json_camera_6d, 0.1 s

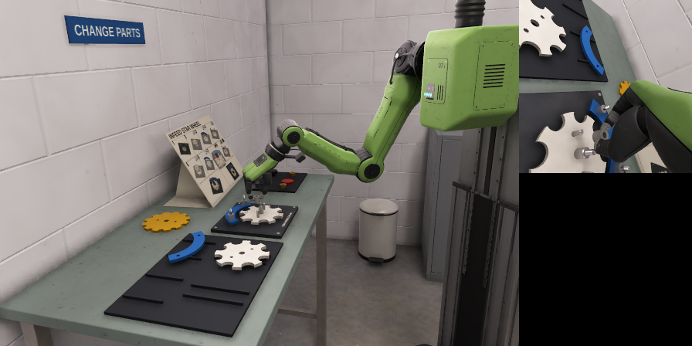R -9 72 1234, -4 83 55, -93 18 -33, 5, tips 15 33 124, 16 60 125, 7 45 62, -10 43 55. Base. Camera 512, -5 -96 -29
{"arm": {"position": [-0.009, 0.072, 1.234], "rotation": [0.369, 0.526, -0.766, -0.929, 0.176, -0.326], "gripper": 0.005, "thumb": [0.015, 0.033, 0.124], "index": [0.016, 0.060, 0.125], "middle": [0.007, 0.045, 0.062], "ring": [-0.010, 0.043, 0.055]}, "base": [0.000, 0.000, 0.000]}

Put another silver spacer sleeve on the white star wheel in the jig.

{"arm": {"position": [-0.007, 0.089, 1.225], "rotation": [0.413, 0.530, -0.740, -0.907, 0.165, -0.388], "gripper": 0.000, "thumb": [0.016, 0.045, 0.121], "index": [0.018, 0.048, 0.121], "middle": [0.007, 0.045, 0.062], "ring": [-0.010, 0.043, 0.056]}, "base": [0.000, 0.000, 0.000]}
